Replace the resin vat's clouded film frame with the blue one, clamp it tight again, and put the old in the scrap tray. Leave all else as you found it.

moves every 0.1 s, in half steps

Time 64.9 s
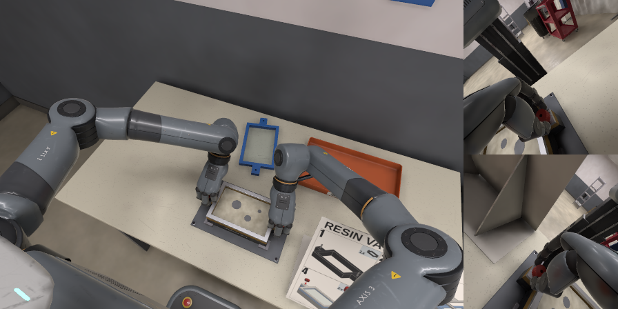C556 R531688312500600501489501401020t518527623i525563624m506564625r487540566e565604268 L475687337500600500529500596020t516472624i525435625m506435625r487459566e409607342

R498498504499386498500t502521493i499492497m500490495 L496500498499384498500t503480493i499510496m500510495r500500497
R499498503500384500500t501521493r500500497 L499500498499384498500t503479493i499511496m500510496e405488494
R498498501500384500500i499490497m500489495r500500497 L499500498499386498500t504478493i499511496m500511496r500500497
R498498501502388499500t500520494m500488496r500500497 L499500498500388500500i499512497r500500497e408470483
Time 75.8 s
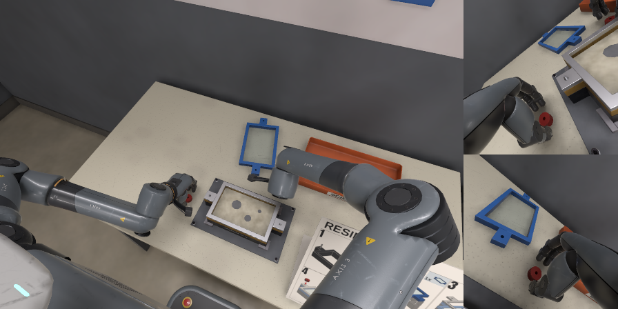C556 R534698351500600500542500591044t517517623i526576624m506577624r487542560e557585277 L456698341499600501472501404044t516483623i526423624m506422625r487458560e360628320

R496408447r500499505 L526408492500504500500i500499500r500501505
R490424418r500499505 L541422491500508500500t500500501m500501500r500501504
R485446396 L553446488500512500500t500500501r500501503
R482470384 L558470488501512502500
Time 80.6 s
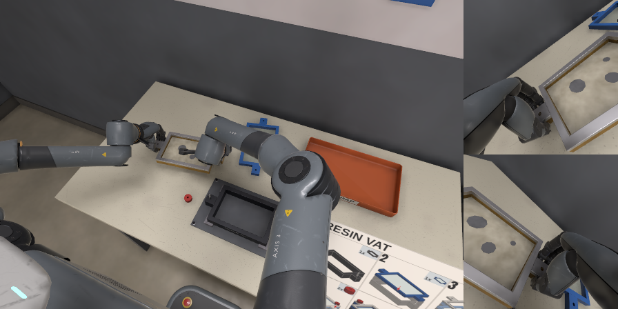C556 R480696376500600499526501597024t517526623i525567624m506567624r486542557e527597297 L423696391499600500474500403024t516473623i525432625m506432625r487458556e350608318

R488556516 L488554511
R501538502 L499538498
R502526496503500501500 L503522494503500501500
L502510496
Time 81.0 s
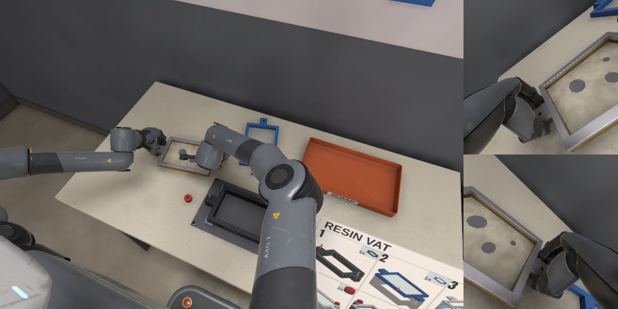C556 R480704377500600500525500597024t516526623i525567624m506567624r486542557e522604298 L423704391499600501474501403024t516473623i525432624m506432625r486458556e352614318

R502504499
hold
hold
R500502500500498500500t502518495i499491498m500490497 L502502499500498500500t502481495i499509498m500510497r500499500
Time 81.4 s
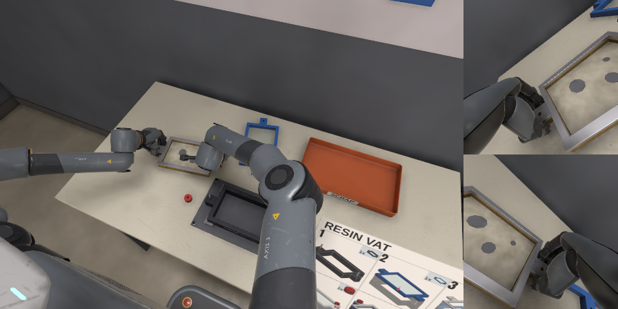C556 R480704377500600500525500597024t516526623i525567624m506567624r486542557e522605298 L423704392499600501475501403024t516473623i525432624m506432625r486458556e352615318

Rt501506499i500497499m500497499 Lt501494499i500503499m500503499r500499500
R502502499t500499500i500501500m500501500 Lt500501500i500499500m500499500r500501500
R502502499498502501500t500499500i500501500m500501500 Lt500501500i500499500m500499500r500501500
Rt500499500i500502500m500502500 L500502500500502500500t500501500i500498500m500498500
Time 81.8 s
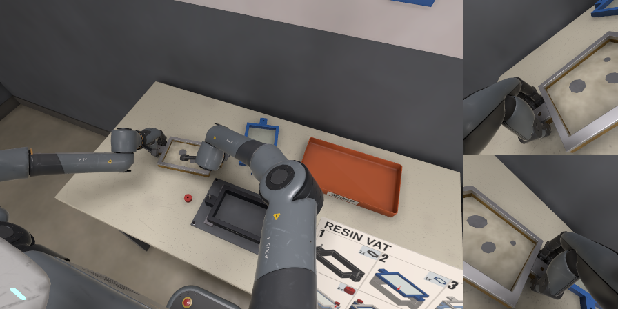C556 R480704377500600500525500597028t516524623i525569624m506569625r486542557e522605298 L423704392499600501475501403028t516475624i526431625m506431625r487458556e352615318

R502500499500502500500t500498500i500502500m500502500 L500496500500504500500t500502500i500498500m500498500
R502488499t500494500i501506500m500506500r500499501 L500476500t501506500i501494500m500495500r500500502
R502474499t500491500i501509500m500509500r500499505 L501448502500498500500t501510500i501491500m500492500r500501505
R507458496500510500500t500493500i501507500m500507500r500498506 L503422501t501508500i501494500r500500506
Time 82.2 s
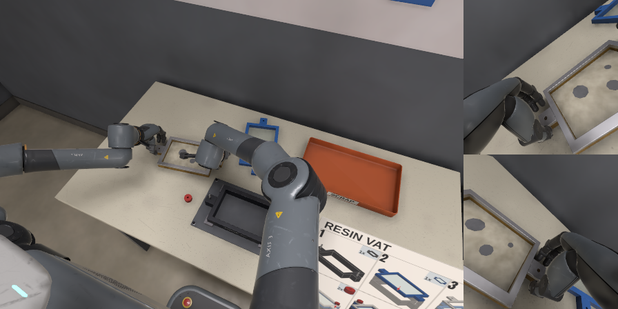C556 R480701376500600500527500596042t516517623i526576624m506576625r487541560e523603298 L423696392500600501475501403042t517482624i526423625m506424625r487459560e351612318

R518452492500524500500r500498506 L502412499t500504500r500501506
R540460489500550500500r500499505 L502424499r500501505e493448499
R556474485500572500500 L502450499r500501504e496464500
R564486482500582500500e492496502 L501470502
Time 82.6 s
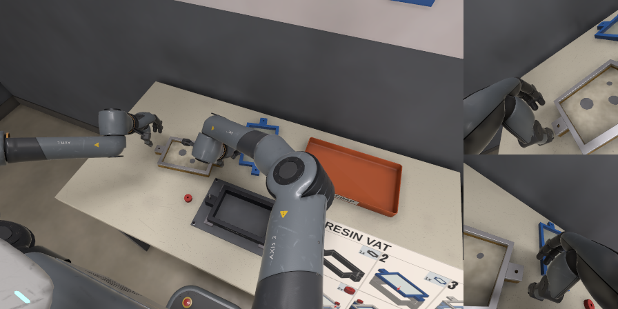C556 R490693374499600501563500577047t516515623i526578624m506578625r487540566e525597298 L423682391500600502475501403046t517485624i526422625m506422625r487460566e349602317

R564490482497584499500e486504503 L500482500
R565494481497584499500r500500501 L498488501
R564498480499584498500 L499494498
R563498481499582498500 L500494500
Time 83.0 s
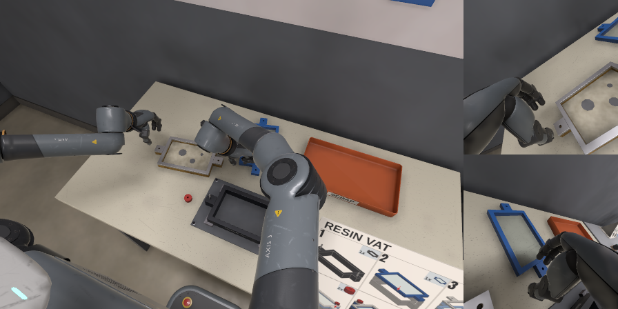C556 R504692371500600500597500525047t516515623i526578624m506578625r487540567e522600298 L423680392500600501475501403046t517485624i526422625m506422625r487460566e349599316

R560500480499578498500 L500496500
R550500483500564500500
R536500486500546500500
R520500491500524500500
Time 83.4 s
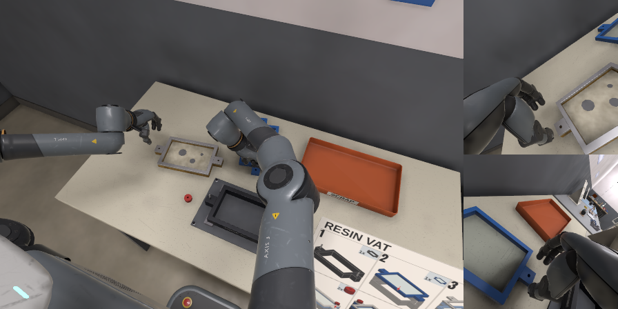C556 R514692368500600501598500482047t516515623i526578624m506578625r487540567e521605298 L423680392499600501475501403046t517485624i526422625m506422625r487460566e348599316

hold
R500498500499500498500 L500500500
hold
hold
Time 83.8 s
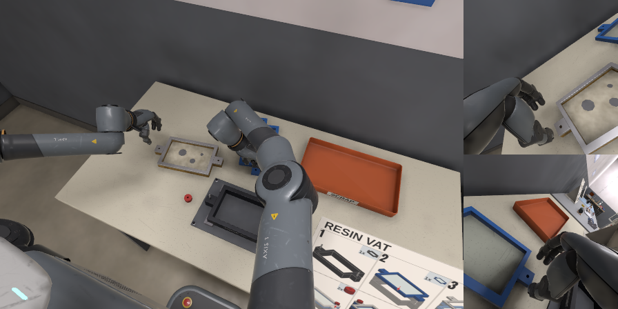C556 R514692367500600500598500482047t516515623i526578624m506578625r487540567e520605298 L423680392499600501475501403046t517485624i526422625m506422625r487460566e349599316

R500520500
R500540500
R500550500
R501546502
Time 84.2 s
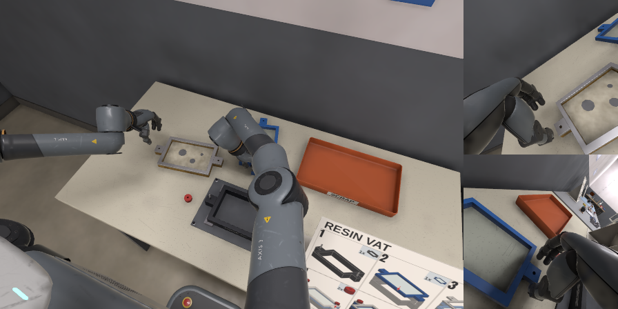C556 R514700368500600500598500482047t516515623i526578624m506578625r487540567e517611298 L423680392499600501475501403046t517485624i526422625m506422625r487460566e349599316

R500536500
R500524500
R500514500
hold
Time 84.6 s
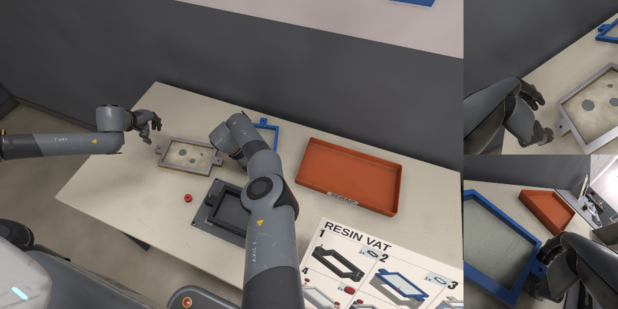C556 R514705368500600500598500482047t516515623i526578624m506578625r487540567e514615297 L423680392499600501475501403046t517485624i526422625m506422625r487460566e349599316

hold
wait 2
Rt500506500i500495500m500494500
R500500500500498500500t500511500i499489500m500489500 L500500500500498500500
Rt500512500i499489500m500488500
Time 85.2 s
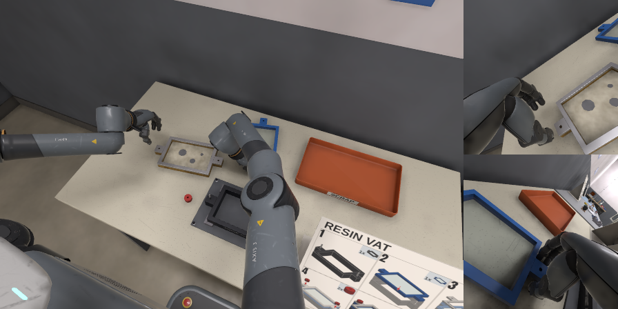C556 R514704368500600500598500482037t516519623i526573625m506573625r487540567e514615297 L423680392499600501475501403046t517485624i526422625m506422625r487460566e349599316

R503500501500502500500t500510500i499489500m500488500 L500500500500502500500
Ri500495500m500495500
R502502499500502500500t502509498i500496499m500496498r500500499 L500500500500502500500
Rt503522493i499492497m500491495r500500497
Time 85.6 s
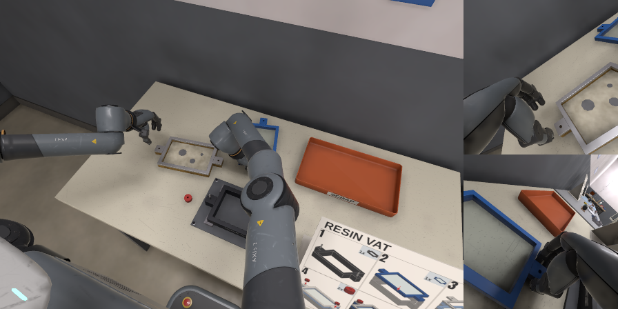C556 R514704368500600500598500481026t516523624i525566625m506566625r487540567e514615297 L423680392500600501474501403046t517485624i526422625m506422625r487460566e348599316

R500500500500498500500t504532488i499487495m500486493
R499500503500492500500t504530489r500500497
R499500503500486500500t504531489i499483495m500483493r500500497 L503498501500504500500
R499498503500482500500r500500497 L506498499500506500500
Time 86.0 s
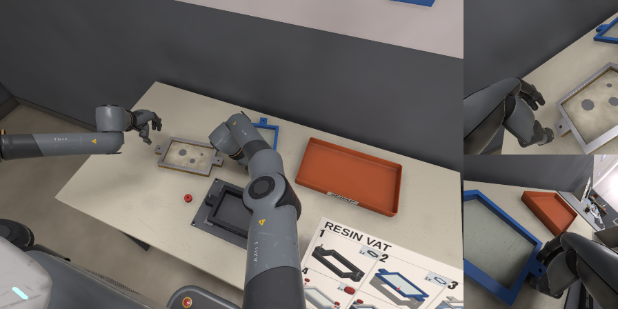C556 R514705368500600500599500487024t517526623i525567624m506566624r487540563e515614297 L423680392500600501473501404046t517485624i526422625m506422625r487460566e348599316

R498498505500482500500r500500497 L507498501500506500500
R498498505500482500500 L510500501500506500500
R500498504500482500500r500501497 L511500503500506500500
R502498503500482500500 L515500503500506500500
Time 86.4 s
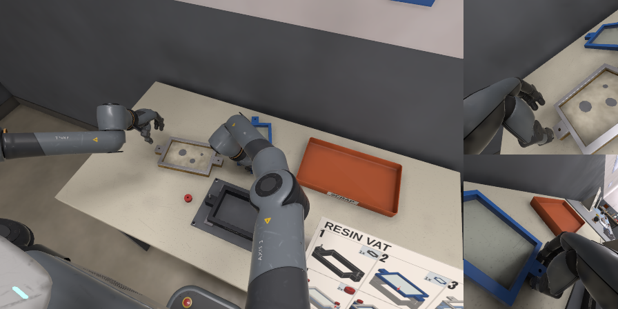C556 R514704369500600500600500500024t517526623i525566625m506566624r487540559e518612297 L425680392500600501468501405046t517485624i526422625m506422625r487460566e349600317

R502500503500480500500 L518500504500508500500
R506500503500478500500r500501499 L524500505500508500500
R509498504500476500500 L531498506500508500500
R512498505500474500500 L538498506500508500500
